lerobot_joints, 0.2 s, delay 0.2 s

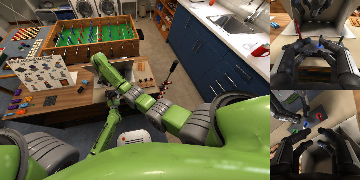R joints -35 41 13 53 129 136 104, 548 134 911, 0 0 -100, 50 87 1, 15, tips 18 -16 146, 18 15 146, -18 13 146, -18 -13 146. L joints -30 -38 24 98 105 40 -28, 481 119 841, 94 6 -34, 6 -100 0, 16, tips 19 16 146, 18 -16 147, -18 -15 146, -18 14 146. Torso joints 717. Base. Camera 96 -9 1546, 49 -8 -87, -16 -99 0
{"right_j1.pos": -35.2, "right_j2.pos": 41.3, "right_j3.pos": 13.1, "right_j4.pos": 52.7, "right_j5.pos": 129.1, "right_j6.pos": 135.9, "right_j7.pos": 104.2, "right_grip.pos": 12, "right_thumb_x.pos": 17.8, "right_thumb_y.pos": -16.4, "right_thumb_z.pos": 146.3, "right_index_x.pos": 18.4, "right_index_y.pos": 14.8, "right_index_z.pos": 146.3, "right_middle_x.pos": -18.4, "right_middle_y.pos": 13.5, "right_middle_z.pos": 145.7, "right_ring_x.pos": -18.4, "right_ring_y.pos": -13.2, "right_ring_z.pos": 145.9, "left_j1.pos": -29.7, "left_j2.pos": -37.9, "left_j3.pos": 23.8, "left_j4.pos": 97.5, "left_j5.pos": 105.2, "left_j6.pos": 40.4, "left_j7.pos": -28.2, "left_grip.pos": 13, "left_thumb_x.pos": 18.7, "left_thumb_y.pos": 16.4, "left_thumb_z.pos": 145.9, "left_index_x.pos": 18.4, "left_index_y.pos": -16.1, "left_index_z.pos": 146.5, "left_middle_x.pos": -18.4, "left_middle_y.pos": -15.0, "left_middle_z.pos": 146.0, "left_ring_x.pos": -18.4, "left_ring_y.pos": 14.2, "left_ring_z.pos": 146.0, "t1.pos": 716.7, "forward.pos": 0.0, "left.pos": 0.0, "turn_left.pos": 0.0}

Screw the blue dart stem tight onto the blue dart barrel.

{"right_j1.pos": -29.1, "right_j2.pos": 36.1, "right_j3.pos": 19.9, "right_j4.pos": 50.5, "right_j5.pos": 130.0, "right_j6.pos": 134.8, "right_j7.pos": 56.5, "right_grip.pos": 14, "right_thumb_x.pos": 17.8, "right_thumb_y.pos": -17.1, "right_thumb_z.pos": 146.3, "right_index_x.pos": 18.4, "right_index_y.pos": 16.2, "right_index_z.pos": 146.5, "right_middle_x.pos": -18.4, "right_middle_y.pos": 16.0, "right_middle_z.pos": 146.1, "right_ring_x.pos": -18.4, "right_ring_y.pos": -16.1, "right_ring_z.pos": 146.2, "left_j1.pos": -32.0, "left_j2.pos": -37.7, "left_j3.pos": 24.2, "left_j4.pos": 97.3, "left_j5.pos": 105.7, "left_j6.pos": 40.8, "left_j7.pos": -28.9, "left_grip.pos": 15, "left_thumb_x.pos": 18.7, "left_thumb_y.pos": 17.6, "left_thumb_z.pos": 146.9, "left_index_x.pos": 18.4, "left_index_y.pos": -17.5, "left_index_z.pos": 146.5, "left_middle_x.pos": -18.4, "left_middle_y.pos": -17.9, "left_middle_z.pos": 147.0, "left_ring_x.pos": -18.4, "left_ring_y.pos": 17.6, "left_ring_z.pos": 147.1, "t1.pos": 716.7, "forward.pos": 0.0, "left.pos": 0.1, "turn_left.pos": 0.0}
